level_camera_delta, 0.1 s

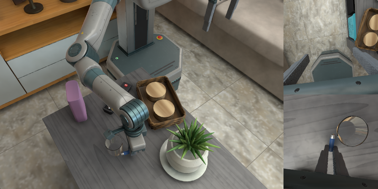R -27 797 339, -5 100 -2, -31 0 95, 12. L 314 503 763, 0 100 0, -80 0 -60, 128. Camera 836, 1 79 61, 100 -1 0

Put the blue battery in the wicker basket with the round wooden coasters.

R530460535501501500488 L500500500500500500500
